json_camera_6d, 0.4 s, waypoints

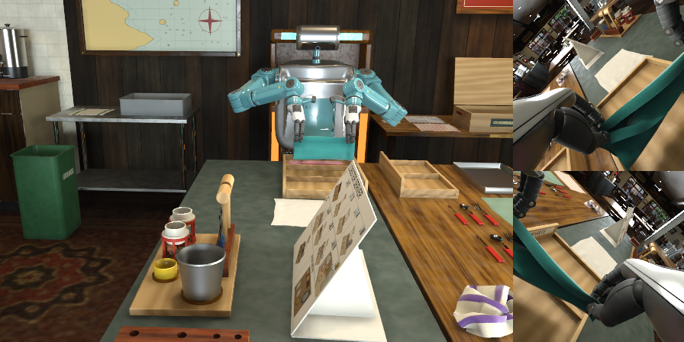R 169 -130 1926, -1 96 28, 1 28 -96, 1, tips 16 39 123, 22 54 125, 4 55 124. L 371 -124 1916, -1 96 29, 10 -28 95, 0, tips 16 -40 123, 22 -55 125, 4 -55 125. Base. Camera 601, 1 -96 -28
{"right": {"position": [0.169, -0.130, 1.926], "rotation": [1.000, 0.003, 0.008, 0.006, 0.279, -0.960], "gripper": 0.001, "thumb": [0.016, 0.039, 0.123], "index": [0.022, 0.054, 0.125], "middle": [0.004, 0.055, 0.124]}, "left": {"position": [0.371, -0.124, 1.916], "rotation": [-0.995, -0.035, 0.092, 0.098, -0.283, 0.954], "gripper": 0.000, "thumb": [0.016, -0.040, 0.123], "index": [0.022, -0.055, 0.125], "middle": [0.004, -0.055, 0.125]}, "base": [0.000, 0.000, 0.000]}

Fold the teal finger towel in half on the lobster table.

{"right": {"position": [0.167, -0.119, 1.916], "rotation": [1.000, 0.005, 0.008, 0.007, 0.243, -0.970], "gripper": 0.000, "thumb": [0.017, 0.049, 0.120], "index": [0.020, 0.047, 0.122], "middle": [0.004, 0.052, 0.123]}, "left": {"position": [0.369, -0.115, 1.906], "rotation": [-0.995, -0.033, 0.092, 0.097, -0.247, 0.964], "gripper": 0.000, "thumb": [0.017, -0.050, 0.120], "index": [0.021, -0.048, 0.122], "middle": [0.004, -0.052, 0.123]}, "base": [0.000, 0.000, 0.000]}
